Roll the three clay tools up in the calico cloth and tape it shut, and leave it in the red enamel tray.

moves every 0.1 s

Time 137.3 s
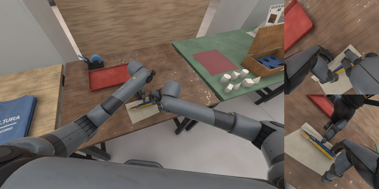C554 R524645339508599485458516589086t517495624i528597624m506598624r487541567e605586272 L503644347523577440529436429049t517486623i527420625m506420625r487460566e444606286 E506554

L500496500
L500497499
L500497499
L500497499
L500496499
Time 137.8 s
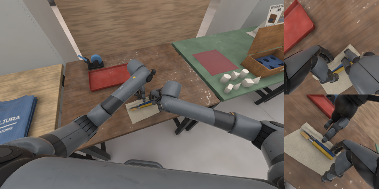C554 R524645339508599485458516589086t517495624i528597624m506598624r487541567e605586272 L503642347523577440529436429049t517486623i527420625m506420625r487460566e444606286 E506554

L501496498
L501496497e496498501
L501497497e493497503
L500498499
hold
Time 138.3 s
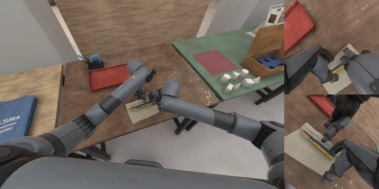C554 R524645339508599485458516589086t517495624i528597624m506598624r487541567e605587272 L503641346523577440529436429049t517486623i527420625m506420625r487460566e443605287 E506554

hold
hold
L500498499
L501496498
L501496497
L501497497
